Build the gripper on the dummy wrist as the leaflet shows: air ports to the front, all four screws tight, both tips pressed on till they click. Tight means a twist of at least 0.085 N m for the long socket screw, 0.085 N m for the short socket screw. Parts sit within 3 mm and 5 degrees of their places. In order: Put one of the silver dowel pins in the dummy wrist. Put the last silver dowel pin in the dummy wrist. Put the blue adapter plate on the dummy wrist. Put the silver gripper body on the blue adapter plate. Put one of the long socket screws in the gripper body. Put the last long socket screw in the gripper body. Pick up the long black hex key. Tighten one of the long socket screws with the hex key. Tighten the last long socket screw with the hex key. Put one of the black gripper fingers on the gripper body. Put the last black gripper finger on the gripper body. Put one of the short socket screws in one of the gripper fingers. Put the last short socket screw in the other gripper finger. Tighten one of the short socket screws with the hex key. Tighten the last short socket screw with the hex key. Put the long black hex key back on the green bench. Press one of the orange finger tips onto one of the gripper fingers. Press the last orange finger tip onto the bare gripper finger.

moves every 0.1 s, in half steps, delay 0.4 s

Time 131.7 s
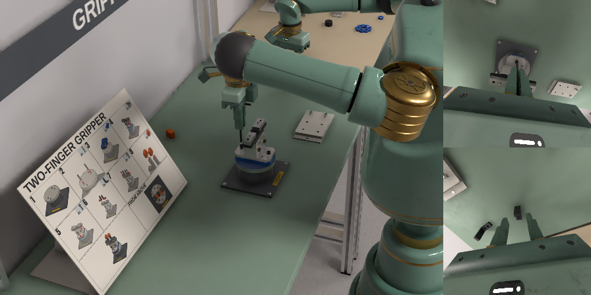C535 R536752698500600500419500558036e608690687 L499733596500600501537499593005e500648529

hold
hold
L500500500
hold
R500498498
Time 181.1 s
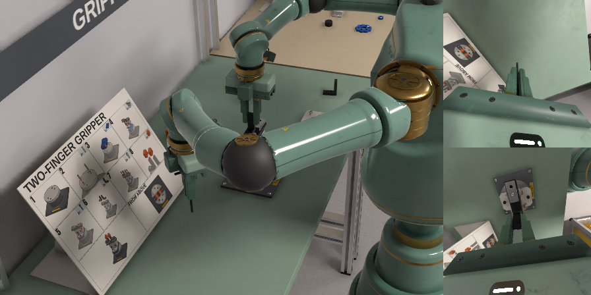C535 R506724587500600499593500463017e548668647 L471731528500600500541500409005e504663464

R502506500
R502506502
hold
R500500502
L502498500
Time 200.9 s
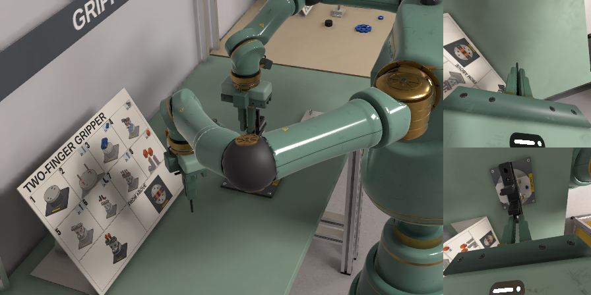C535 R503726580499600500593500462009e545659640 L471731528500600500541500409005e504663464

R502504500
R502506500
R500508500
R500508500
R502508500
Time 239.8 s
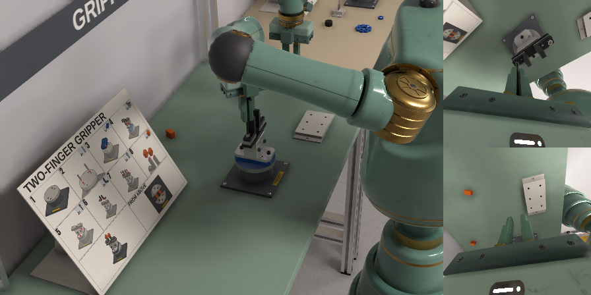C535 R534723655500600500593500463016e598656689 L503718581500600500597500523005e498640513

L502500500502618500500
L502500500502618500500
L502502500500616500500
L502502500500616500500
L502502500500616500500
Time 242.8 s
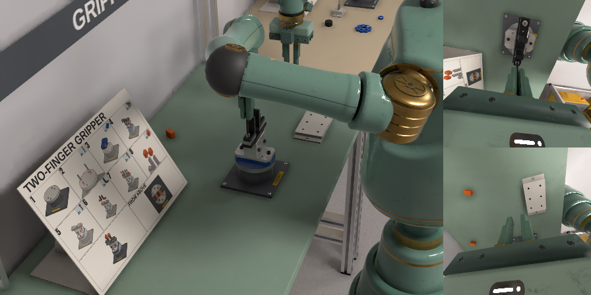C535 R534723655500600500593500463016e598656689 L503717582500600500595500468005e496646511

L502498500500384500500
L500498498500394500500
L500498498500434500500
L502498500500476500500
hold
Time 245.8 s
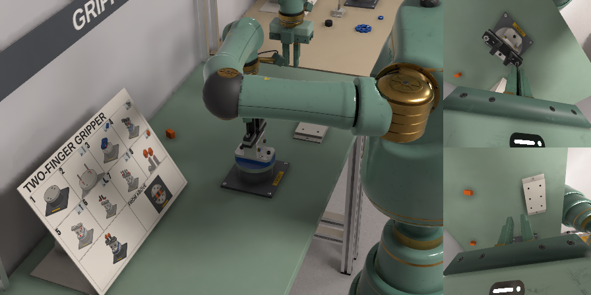C535 R534723655500600500593500463016e598656689 L503718582501600499502499400005e494657510

L500502498500620500500
L500500498500610500500
L500496498500564500500
L500492498500512500500
L500490498500472502500
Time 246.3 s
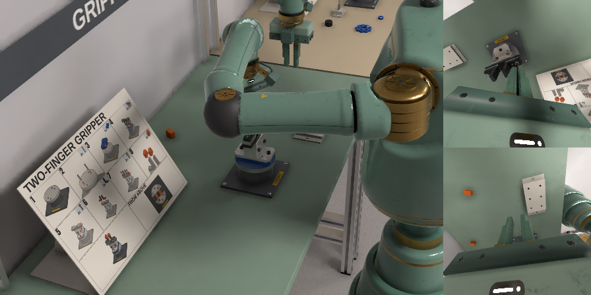C535 R534723655500600500593500463016e598656689 L503718582501600500411501455005e494668510

L500492498500444502500
L500496500500416500500
L500498500500394500500
L502498500500386500500
L502498500500384500500
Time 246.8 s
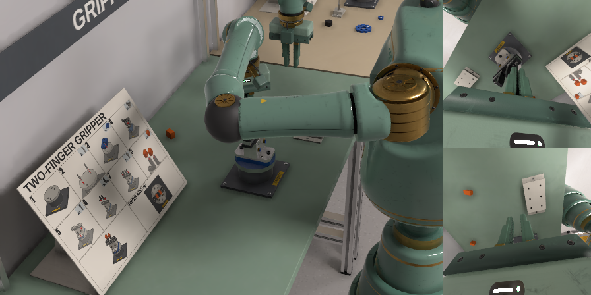C535 R534723655500600500593500463016e598656689 L503717581500600500403500477005e494670510

L500498498500382500500
L500498500500382500500
L502498500500384500500
L502498500500384500500
L502498500500384500500
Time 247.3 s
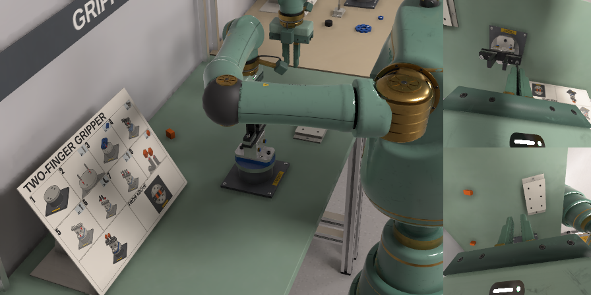C535 R534723655500600500593500463016e598656689 L503717582500600500469500405005e494660510

L502498500500384500500
L502498500500384500500
L500498498500384500500
L500498498500384500500
L502498500500384500500
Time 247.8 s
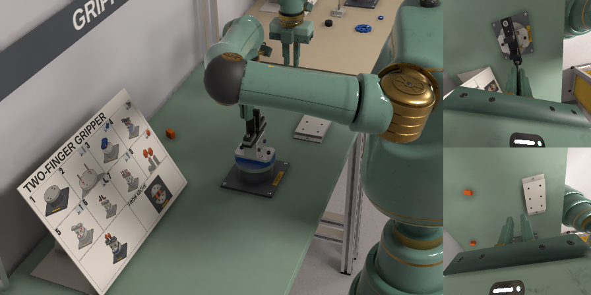C535 R534723655500600500593500463016e598656689 L503717582500600500571500430005e496649510

L502498500500382500500
L502498500500382500500
L502498500500384500500e523454519
L500498500500394500500
L500498500500434500500e507488503
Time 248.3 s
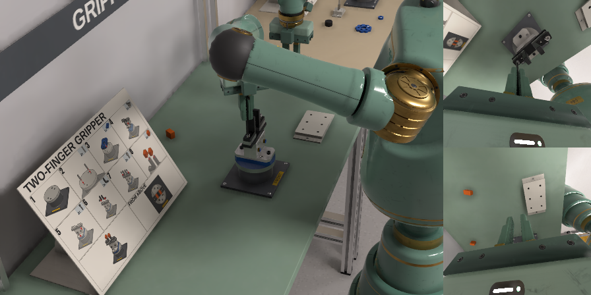C535 R534723655500600500593500463016e598656689 L503717581500600500594500533005e499638513

L500498498500476500500
L500500498
hold
hold
hold
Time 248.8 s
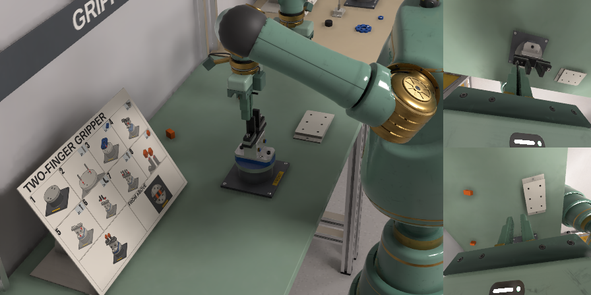C535 R534723655500600500593500463016e598656689 L503717582500600499537500593005e503629517

L502504500
L504510499502502500500
L504508499502504500500
L502504500502508500500
L502502500500530500500
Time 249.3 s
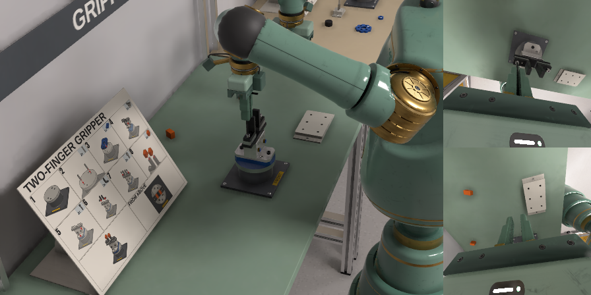C535 R534723655500600500593500463016e598656689 L503717581500600499537500593005e503630517

L502502500500554500500
L502502500500570498500
L502502500502578498500
L502502500502582500500
L502502500500584500500
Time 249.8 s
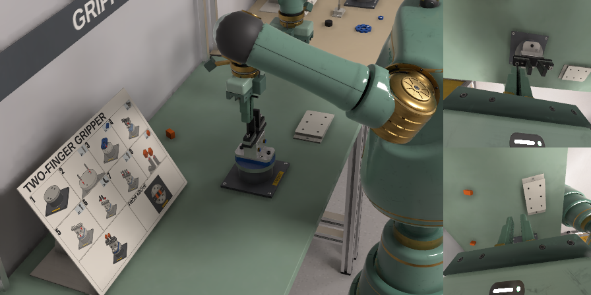C535 R534723655500600500593500463016e598656689 L503718581500600500552500586005e502632516

L502502502500584500500
L502502500500582500500
L502502500502572500500
L502502500502560498500
L502502502500556498500
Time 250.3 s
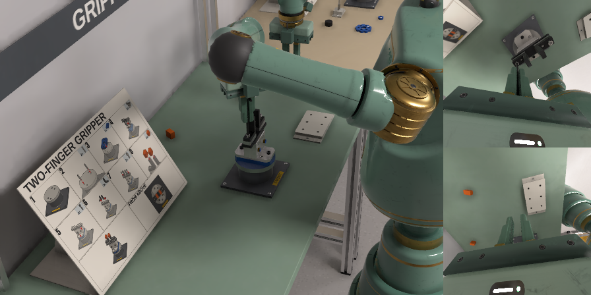C535 R534723655500600500593500463016e598657689 L503718581500600500596500527005e498640513

L502502502500554500500
L502502500502554500500
L502502500502554500500
L502502500502554500500
L502502500500554500500
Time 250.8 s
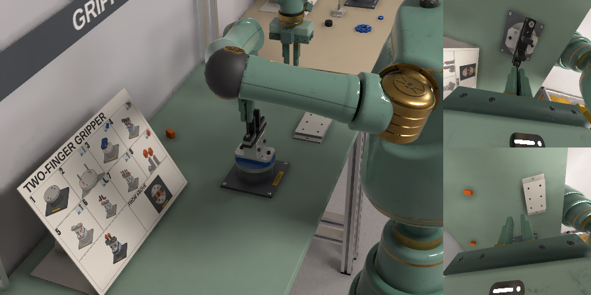C535 R534723655500600500593500463016e598657689 L503718582500600500594500466005e496647511

L502502502500554500500
L502502502500554498500
L502502500502554498500
L502502500502552500500
L500498500500486500500
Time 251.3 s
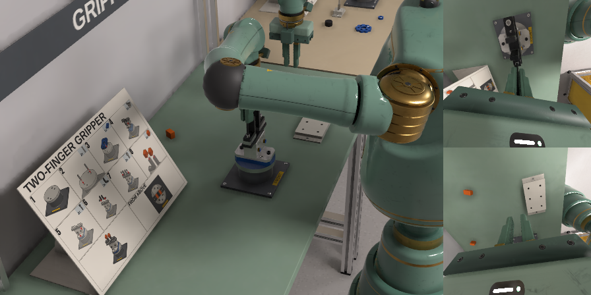C535 R534723655500600500593500463016e598657689 L503718581500600500565500424005e495652510

hold
hold
L502500500
hold
hold
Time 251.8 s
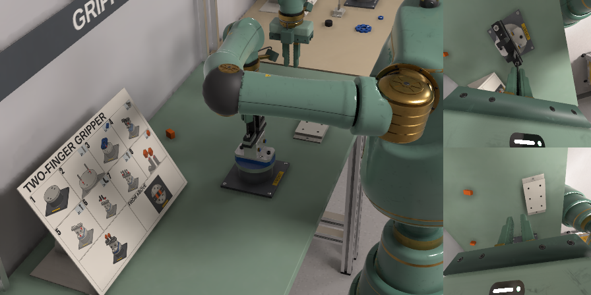C535 R534723655500600500593500463016e598657689 L503718582501600500549500413005e495655510

L500500500500502500500
L500502500500506500500
L500502500500516500500
L500502500500522500500
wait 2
L502502500500502500500
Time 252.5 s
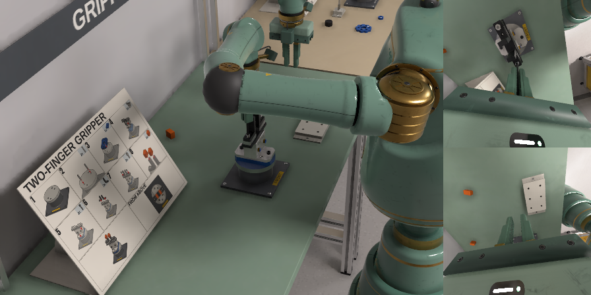C535 R534723655500600500593500463016e598656689 L503718582500600500548500412005e495655510

L502502500500506500500
L500502500500514500500
L500502500500522500500
L500502500500516500500
hold
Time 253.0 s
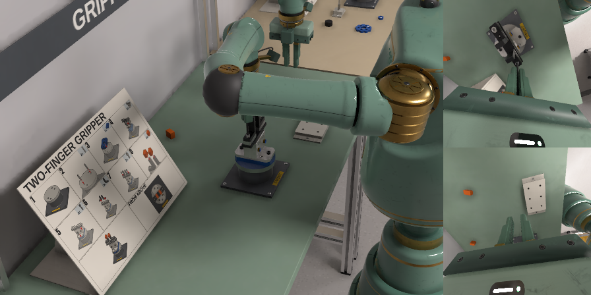C535 R534723655500600500593500463016e598657689 L503718582500600500539500408005e495655510

hold
L502502500500492500500
L502498500500484500500
L500486500500486500500
L502470502500490500500
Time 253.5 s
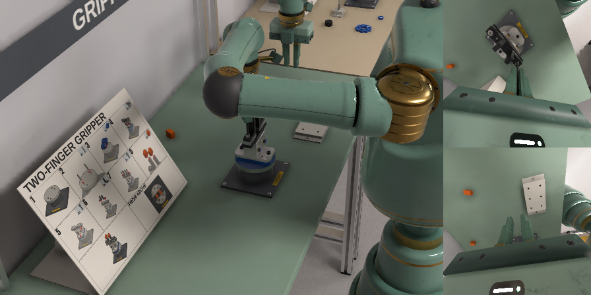C535 R534723655500600500593500463016e598657689 L503718582500600500528500404005e494656510

L503448504502486500500
L505436505500478500500
L506450513500454500500
L507474521500430500500
L510488525500418500500
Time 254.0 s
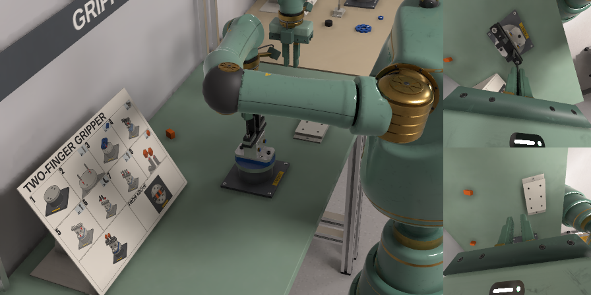C535 R534723655500600500593500463016e598657689 L503715582500600500538500407005e495653510

L512494526500416500500
L512496524500416500500
L510498525500416500500
L510498525502416500500
L512496524502416500500
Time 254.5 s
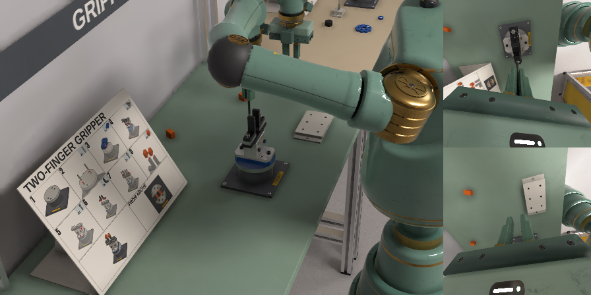C535 R534723655500600500593500463016e598656689 L505705586500600500578500437005e498641514

L512496524500416500500
L512498524500416500500
L510498525500416502500
L510498523500418502500e523480529
L511504521502426500500e516490524
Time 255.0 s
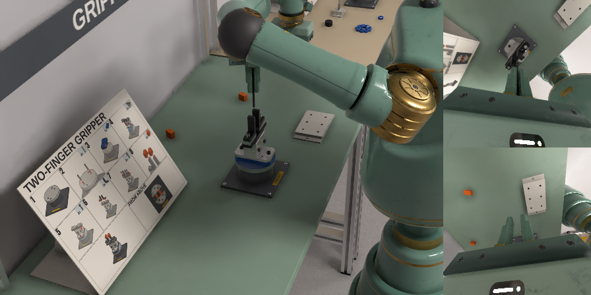C535 R534723655500600500593500463016e598656689 L508705593500600500599500513005e503632523

L509514519502436500500e505506519
L506528513500450500500e497520519
L505540509500466500500e499518518
L503536506502484500500
L502526502
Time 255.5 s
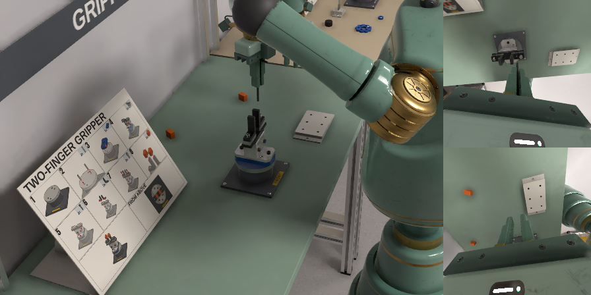C535 R534723655500600500593500463016e598656689 L511705600500600500562500579005e510626531

L502512498500500500500
L500504498
hold
hold
hold
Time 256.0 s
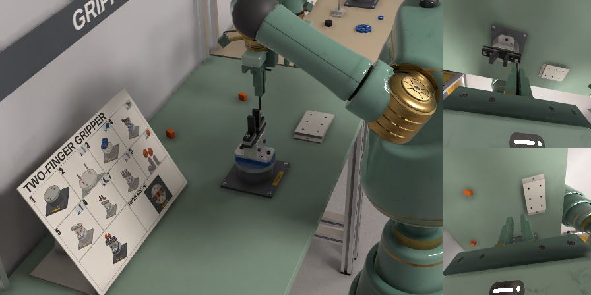C535 R534723655500600500593500463016e598656689 L512714602500600500538500593005e509630535

L500506498500498500500
L500512498
L500512500
L500508500
L500506498502502500500
L500506500502510500500
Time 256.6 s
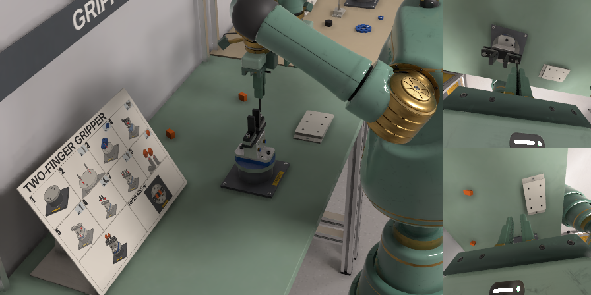C535 R534723655500600500593500463016e598656689 L512715602500600500537500593005e509631536

L500504500500532500500
L500504500500556500500
L500502500500584500500
L500500500500606500500
L500500500500616500500
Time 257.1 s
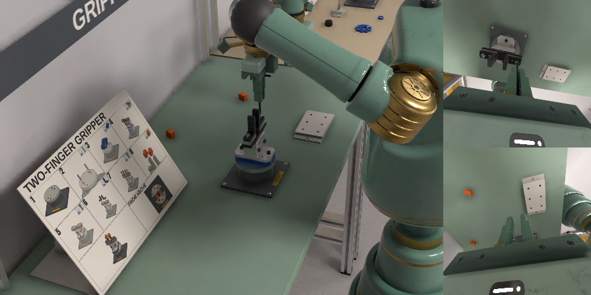C535 R534723655500600500593500463016e598656689 L512717602500600500540500592005e508633536

L500500500502618500500
L500500500502616500500
L500500500500616500500e489536494
L500500500500618500500
L500500500500618502500
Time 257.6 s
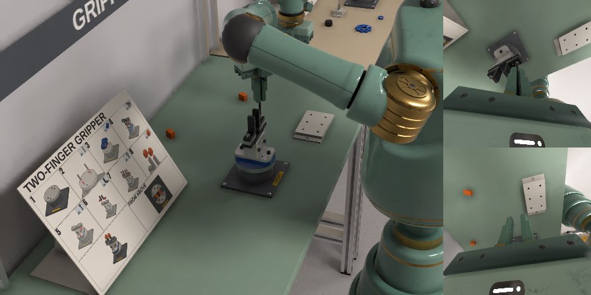C535 R534723655500600500593500463016e598657689 L512717602500600499594500533005e503642533

L500502500500616500500
L500502500500616500500
L500502500502616500500
L500500500502618500500
L500500500500618500500
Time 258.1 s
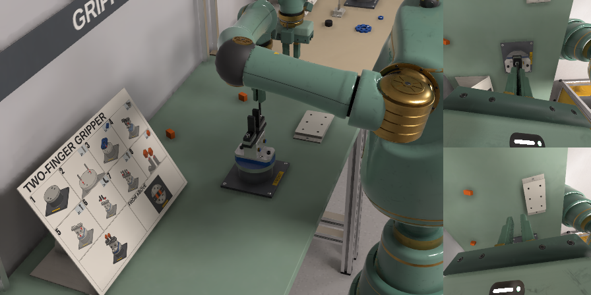C535 R534723655500600500593500463016e598656689 L512717602500600500571500429005e500653531

L500502500500616500500
L500502500500616502500
L500502500502616502500
L500502500500618500500
L498500500500610500500
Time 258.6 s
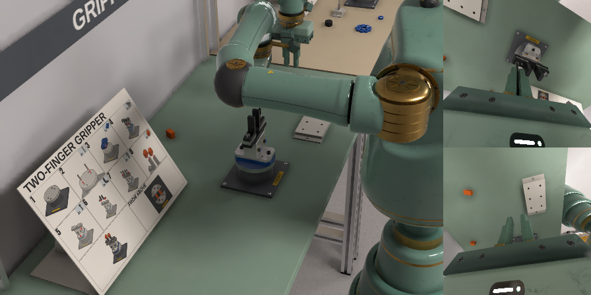C535 R534723655500600500593500463016e598656689 L512717602500600500468500405005e499664531

L500496500500562500500
L500490500500510502500
L500490500500472502500
L500494500502444500500
L502496500502416500500e495476495
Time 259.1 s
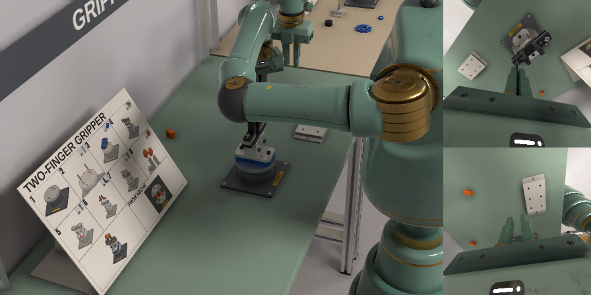C535 R534723655500600500593500463016e598656689 L512717602500600500401500485005e500675531

L502498498500394500500
L500498498500386500500
L500498500500384500500
L502498500500382498500
L502498500502382498500
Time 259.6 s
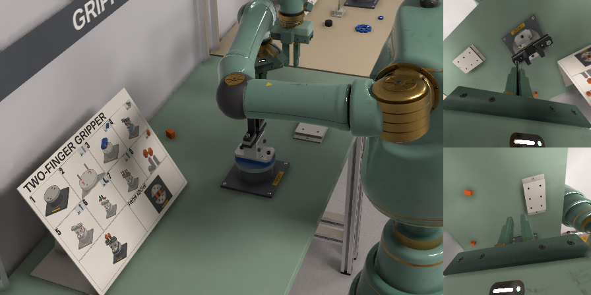C535 R534723655500600500593500463016e598657689 L511716602500600501411500454005e499671531

L500498498502384500500
L502498498500384500500
L502498500500384500500
L502498500500384500500
L500498498500384498500
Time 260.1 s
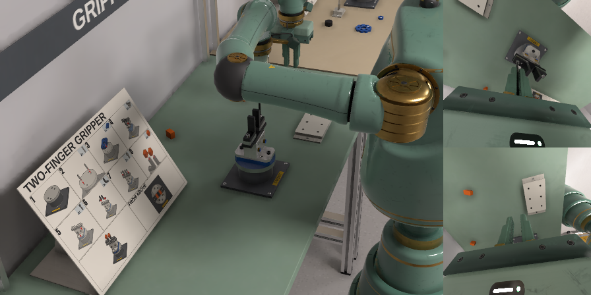C535 R534723655500600500593500463016e598657689 L511716602500600500502500400005e499659530

L500498498500384498500
L502498500500384500500
L502498500500384500500
L502498500500382500500
L502498500500382500500
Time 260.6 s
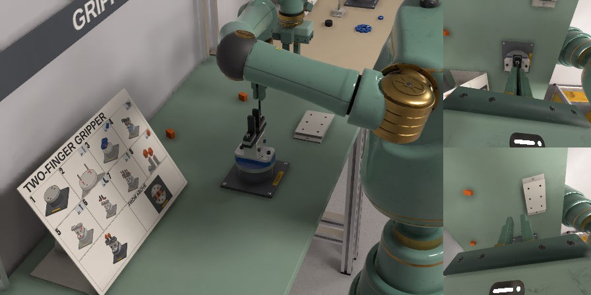C535 R534723655500600500593500463016e598657689 L511716602500600500590500457005e501648531

L500498500500384500500
L500498500500392500500e517470505
L500498498502434500500
L502498498502478500500
hold
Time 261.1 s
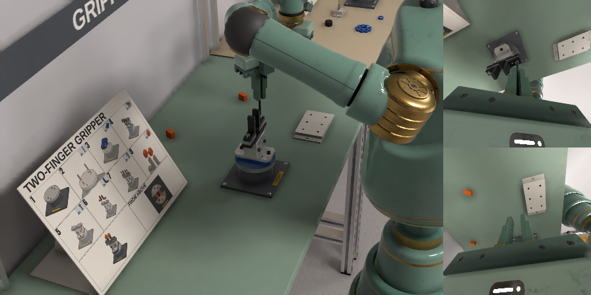C535 R534723655500600500593500463016e598657689 L512716602500600500578500562005e506636534

hold
L502504500
L504508499
L502508498500504500500
L502504498500510500500
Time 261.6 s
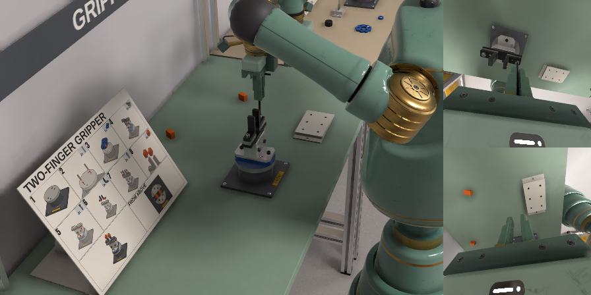C535 R534723655500600500593500463016e598656689 L511716602500600500537500593005e508632535

L502502500500532498500
L502500500498556498500
L502500500500584500500
L502500500502606500500
L502500500500614498500
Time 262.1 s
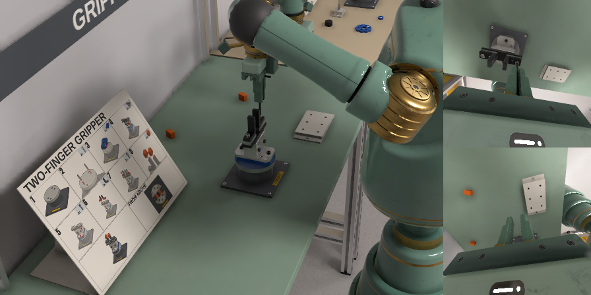C535 R534723655500600500593500463016e598656689 L512717602500600501540500592005e508633535

L502500500500616498500
L502502500500618500500
L502502500502618500500
L502502500500616498500
L502502500500616498500
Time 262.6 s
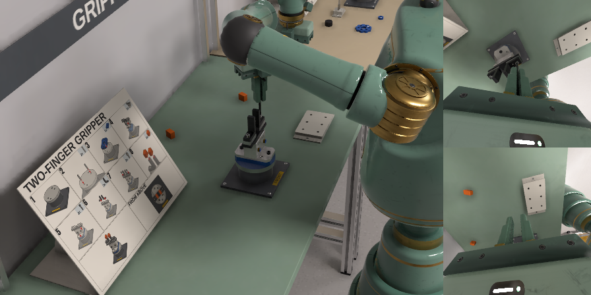C535 R534723655500600500593500463016e598656689 L512717602500600500595500533005e503643533

L502502500500618500500
L502500498502618500500
L502500498502616498500
L502500500500616498500
L502500500500618500500
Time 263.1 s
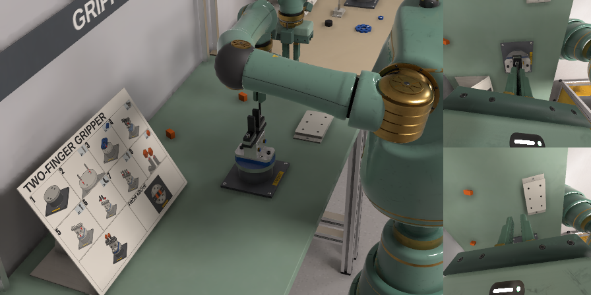C535 R534723655500600500593500463016e598656689 L512717602500600500571499429005e500655531

L502500500500618500500
L502502500500616500500
L502502500500616500500
L502502498502616500500
L502500498502608500500
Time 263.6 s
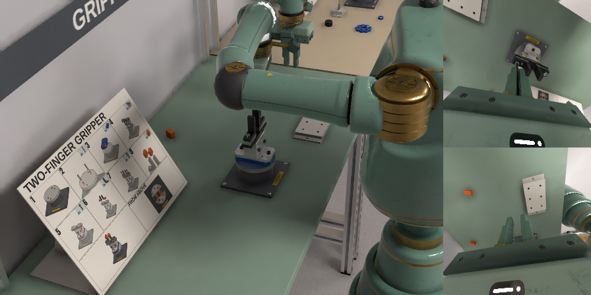C535 R534723655500600500593500463016e598656689 L512717602501600500467500406005e499666530

L502496500500564498500
L502490500498512498500
L502488500500472500500e498488500
L502492498500444500500
L500498498500416500500
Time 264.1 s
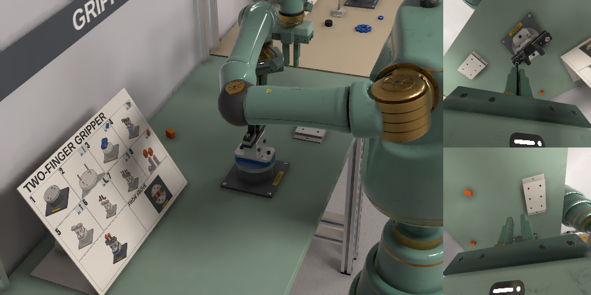C535 R534723655500600500593500463016e598656689 L512717602500600501401500485005e500676531

L500498500500394500500
L500498500500384500500
L500498498500384500500
L502498498500384500500
L502498500500384500500
